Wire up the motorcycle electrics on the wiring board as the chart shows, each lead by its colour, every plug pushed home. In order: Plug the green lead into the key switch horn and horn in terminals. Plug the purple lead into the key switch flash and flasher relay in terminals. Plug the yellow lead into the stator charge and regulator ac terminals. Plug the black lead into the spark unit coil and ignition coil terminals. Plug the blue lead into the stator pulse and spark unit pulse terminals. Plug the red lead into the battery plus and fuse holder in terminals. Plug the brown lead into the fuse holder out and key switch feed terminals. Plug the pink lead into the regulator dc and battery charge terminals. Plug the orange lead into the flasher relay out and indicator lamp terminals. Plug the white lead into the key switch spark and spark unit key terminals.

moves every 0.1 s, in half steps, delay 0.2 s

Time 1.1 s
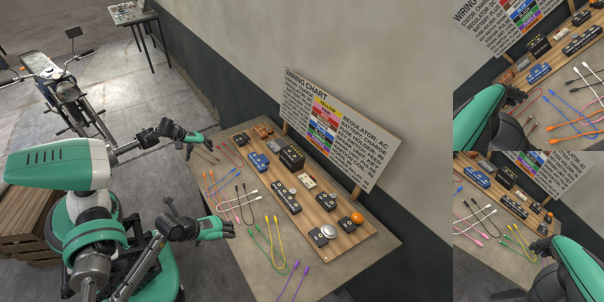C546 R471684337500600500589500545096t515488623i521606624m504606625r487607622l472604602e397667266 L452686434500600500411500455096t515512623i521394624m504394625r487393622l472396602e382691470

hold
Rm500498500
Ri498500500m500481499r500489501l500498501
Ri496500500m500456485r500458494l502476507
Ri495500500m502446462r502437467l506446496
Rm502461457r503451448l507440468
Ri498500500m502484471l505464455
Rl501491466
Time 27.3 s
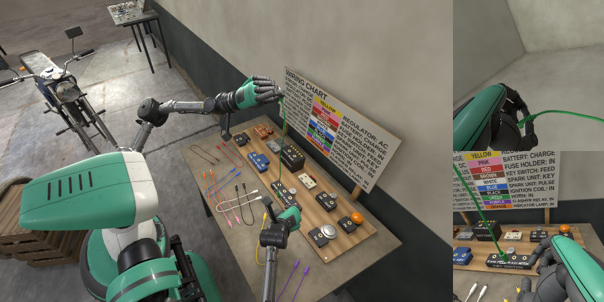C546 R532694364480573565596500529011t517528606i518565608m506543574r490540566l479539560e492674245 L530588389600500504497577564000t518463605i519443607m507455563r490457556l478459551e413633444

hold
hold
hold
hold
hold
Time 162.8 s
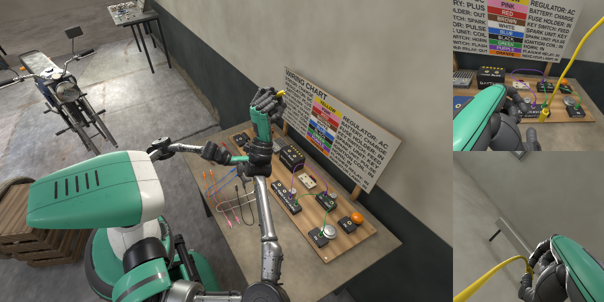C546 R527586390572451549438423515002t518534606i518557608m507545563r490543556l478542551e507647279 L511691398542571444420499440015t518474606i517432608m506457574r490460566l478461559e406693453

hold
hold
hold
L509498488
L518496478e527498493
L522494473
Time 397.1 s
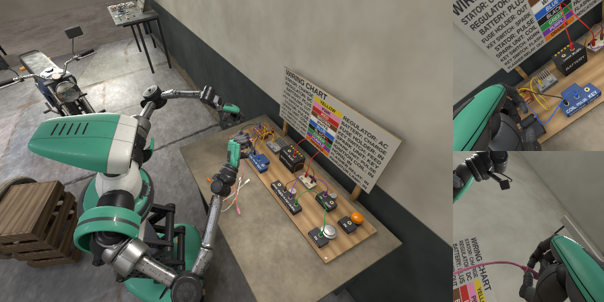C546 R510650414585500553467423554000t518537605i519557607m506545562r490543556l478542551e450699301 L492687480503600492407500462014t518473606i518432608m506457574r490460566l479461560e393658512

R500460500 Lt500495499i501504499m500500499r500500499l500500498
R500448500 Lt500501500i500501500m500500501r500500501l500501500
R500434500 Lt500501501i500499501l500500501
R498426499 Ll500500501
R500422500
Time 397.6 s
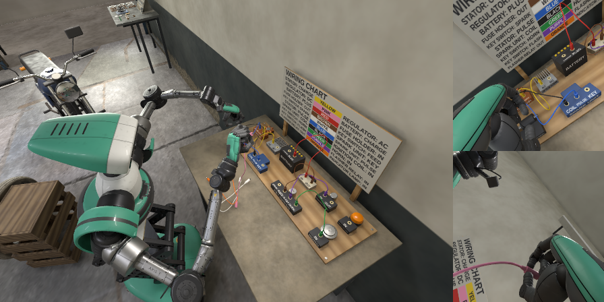C546 R510641414585500553467423554000t518537605i519557607m506545562r490543556l478542551e453691300 L492687480503600492407500462009t518470605i518436607m506457574r490460566l479461559e393658512

R500424500
R498426499
R496426499e504428499
R496426501e501426498
R498424501 L500500492496500499500
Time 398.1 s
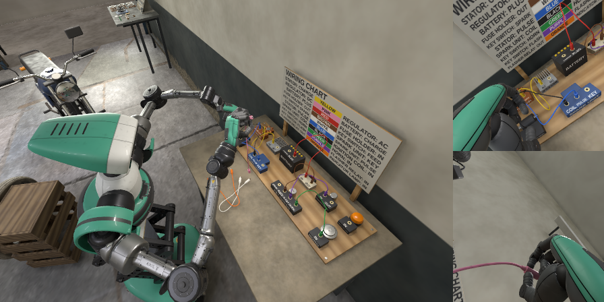C546 R510622414585501553467423554000t518537605i519557607m506545562r490543556l478542551e457674300 L492687480503600492407500462011t518472607i518434608m506457574r490460566l479461560e393658512

R499422502 L500502475486502496500
R500422500 L502504455475504491500
R499424498 L501506434466504487500
R499428498 L502510418457506484500
R499432498 L502512407451506483500
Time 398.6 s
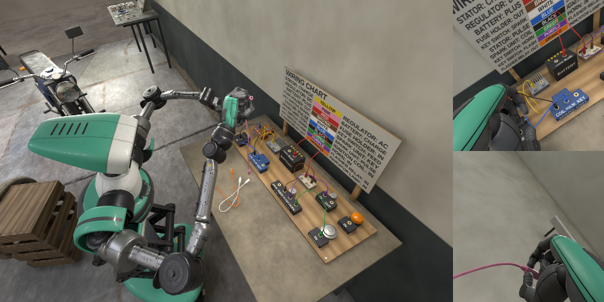C546 R510601414585501553467423554000t518537605i519557607m506545562r490543556l478542551e456653301 L493688471508597477407499464011t518472607i518434608m506457574r490460566l479461560e391659512

R498442499 L503516404448506484500
R499456498 L508516403450506485500
R498472499 L510516409459506485500
R499486498 L511516422472504490500
L511514437483502493500e526494495
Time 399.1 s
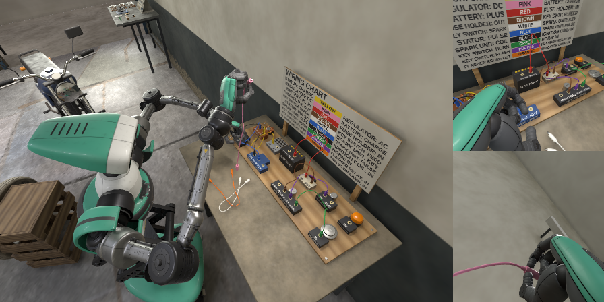C546 R510589414585500553467423554000t518537605i519557607m506545562r490543556l478542551e453643302 L495691448518580443405499469011t518472607i518434608m506457574r490460566l479461560e390663513

L510512455
L505506472
L501504488
hold
L500500500
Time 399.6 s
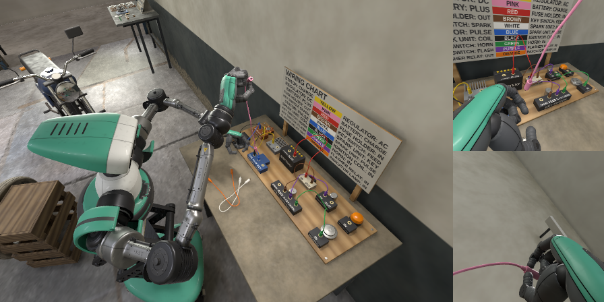C546 R510588414585500553467423554000t518537605i519557607m506545562r490543556l478542551e453642303 L497693436520573435404500471011t518472607i518434608m506457574r490460566l479461560e395662512

hold
hold
hold
hold
hold
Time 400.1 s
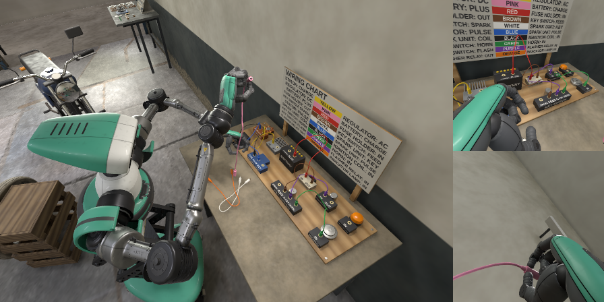C546 R510588414585500553467423554000t518537605i519557607m506545562r490543556l478542551e453642303 L497694436520573435404500471011t518472607i518434608m506457574r490460566l479461560e396662512

hold
hold
hold
hold
hold
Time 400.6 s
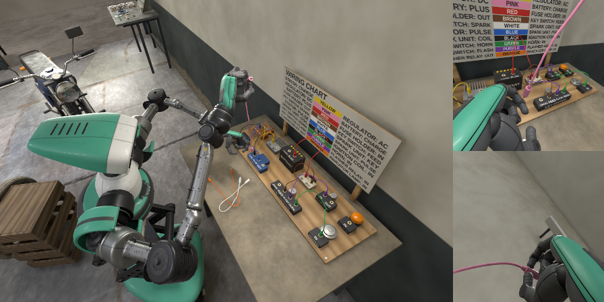C546 R510588414585500553467423554000t518537605i519557607m506545562r490543556l478542551e453642303 L497694436520573435404500471011t518472607i518434608m506457574r490460566l479461560e396662512

hold
hold
hold
hold
Rt502514494i504482486
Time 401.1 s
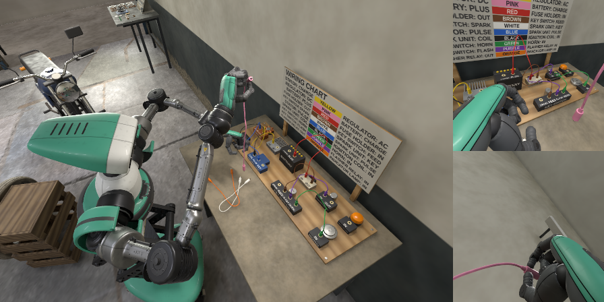C546 R510588414585500553467423554000t518537605i519557607m506545562r490543556l478542551e453642303 L497694436520573435404500471011t518472607i518434608m506457574r490460566l479461560e396662512

hold
hold
hold
hold
hold
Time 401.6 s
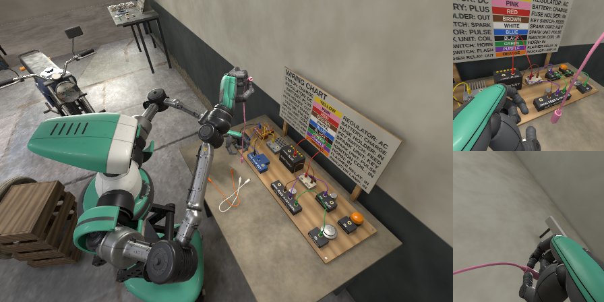C546 R510588414585500553467423554000t518536606i519557607m506545562r490543556l478542551e453642303 L497694436520573435404500471011t518472607i518434608m506457574r490460566l479461560e396662512

hold
hold
hold
hold
hold
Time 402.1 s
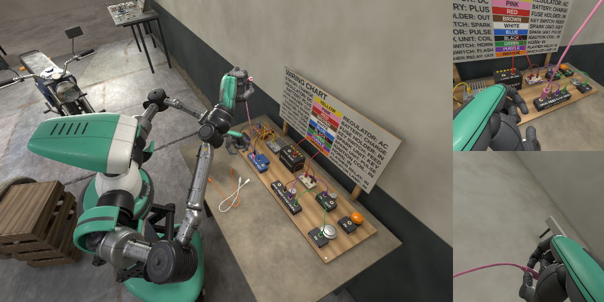C546 R510588414585500553467423554000t518536606i519557607m506545562r490543556l478542551e453642303 L497694436520573435404500471011t518472607i518434608m506457574r490460566l479461560e396662512

hold
hold
hold
hold
hold
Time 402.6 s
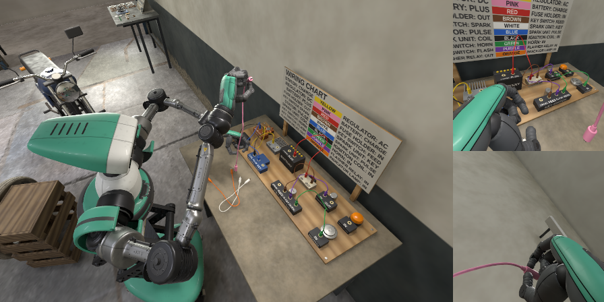C546 R510588414585500553467423554000t518536606i519557607m506545562r490543556l478542551e453642303 L497694436520573435404500471011t518472607i518434608m506457574r490460566l479461560e396662512

hold
hold
hold
hold
hold
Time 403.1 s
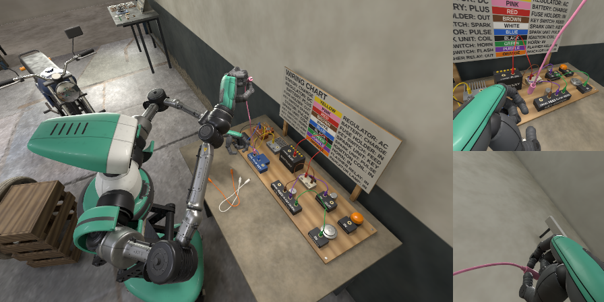C546 R510588414585500553467423554000t518536606i519557607m506545562r490543556l478542551e453642303 L497694436520573435404500471011t518472607i518434608m506457574r490460566l479461560e396662512

hold
hold
hold
hold
hold
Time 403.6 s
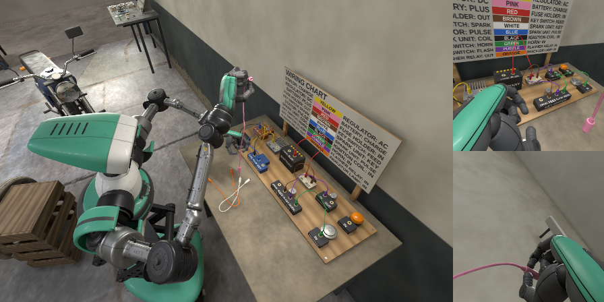C546 R510588414585500553467423554000t518536606i519557607m506545562r490543556l478542551e453642303 L497694436520573435404500471011t518472607i518434608m506457574r490460566l479461560e396662512

hold
hold
hold
hold
hold
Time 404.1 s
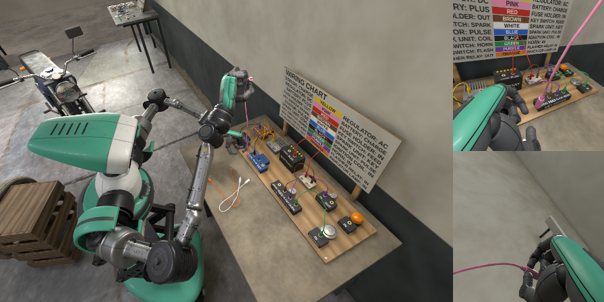C546 R510588414585500553467423554000t518536606i519557607m506545562r490543556l478542551e453642303 L497694436520573435404500471011t518472607i518434608m506457574r490460566l479461560e396662512

hold
hold
hold
hold
hold
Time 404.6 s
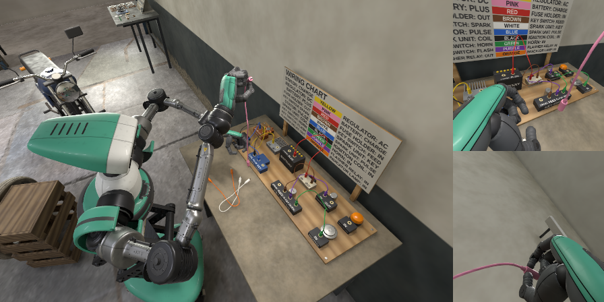C546 R510588414585500553467423554000t518536606i519557607m506545562r490543556l478542551e453642303 L497694436520573435404500471011t518472607i518434608m506457574r490460566l479461560e396662512

hold
hold
hold
hold
hold
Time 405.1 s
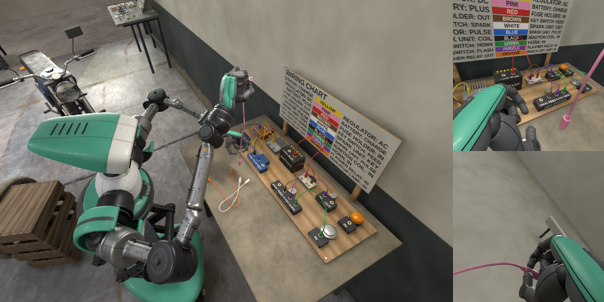C546 R510588414585500553467423554000t518536606i519557607m506545562r490543556l478542551e453642303 L497694436520573435404500471011t518472607i518434608m506457574r490460566l479461560e396662512

hold
hold
hold
hold
hold
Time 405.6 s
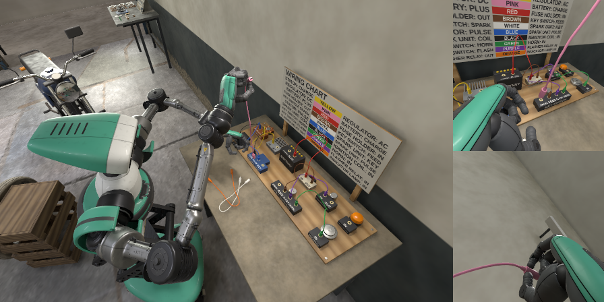C546 R510588414585500553467423554000t518536606i519557607m506545562r490543556l478542551e453642303 L497694436520573435404500471011t518472607i518434608m506457574r490460566l479461560e396662512

hold
hold
hold
hold
hold
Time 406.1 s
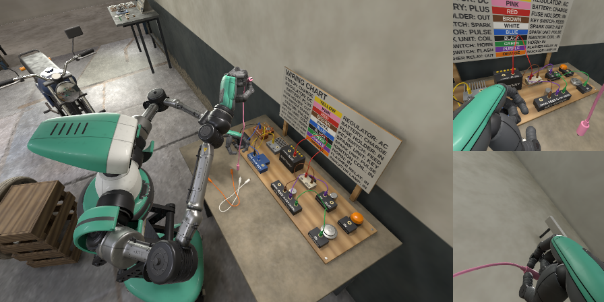C546 R510588414585500553467423554000t518536606i519557607m506545562r490543556l478542551e453642303 L497694436520573435404500471011t518472607i518434608m506457574r490460566l479461560e396662512

hold
hold
hold
hold
hold
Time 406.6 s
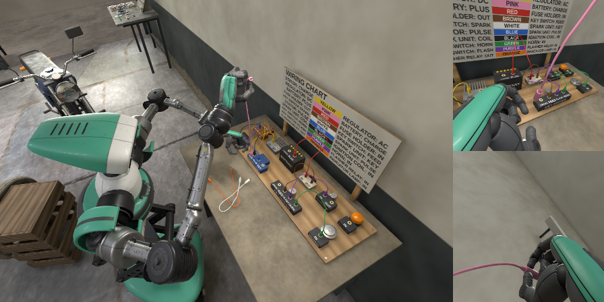C546 R510588414585500553467423554000t518536606i519557607m506545562r490543556l478542551e453642303 L497694436520573435404500471011t518472607i518434608m506457574r490460566l479461560e396662512

hold
hold
L512496487
L526494474
L538492459
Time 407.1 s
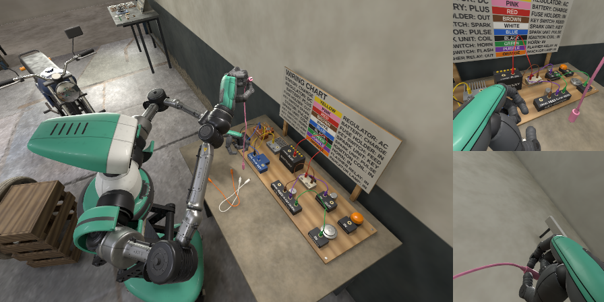C546 R509588414585500553467423554000t518536606i519557607m506545562r490543556l478542551e453642303 L498693435520573435404500471011t518472607i518434608m506457574r490460566l479461560e397662511

L542492453
R500500500 L535492454
L523496461
L513498468
L508498477
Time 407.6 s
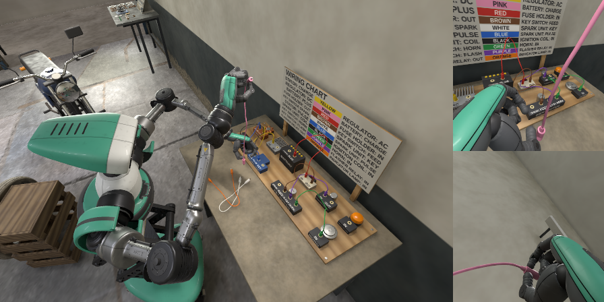C546 R510588414585501553467423554000t518536606i519557607m506545562r490543556l478542551e453642303 L506692425520573435404500471011t518472607i518434608m506457574r490460566l479461560e408660507

L504496486
hold
hold
hold
hold
